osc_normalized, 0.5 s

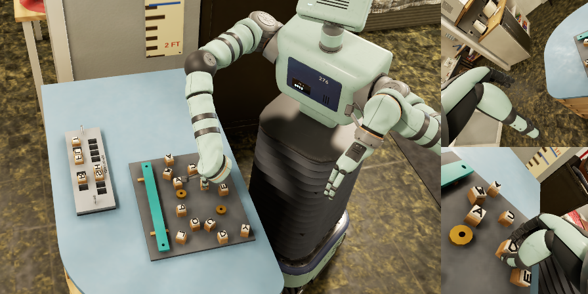R 503 -96 48, 0 1 -100, -72 -69 -1, 21, tips 12 22 104, 17 55 106, 3 56 105. L 484 284 336, 0 0 -100, -100 0 0, 81, tips 13 10 103, 18 -89 104, 3 -90 105. Base. Camera 1359 541 1308, -57 -39 -72, -63 77 8

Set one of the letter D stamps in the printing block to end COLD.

[0.055, -0.271, 0.253, -0.001, 0.005, 0.315, 0.85, 0.000, 0.000, 0.000, 0.000, 0.000, 0.000, 0.000, 0.000, 0.000, 0.000, 0.000, 0.000, 0.000, 0.000, 0.000, -1.00, 0.000, 0.000, 0.000, 0.000, 0.000, 0.000, 0.000, 0.000, 0.000, 0.000, 0.000, 0.000]
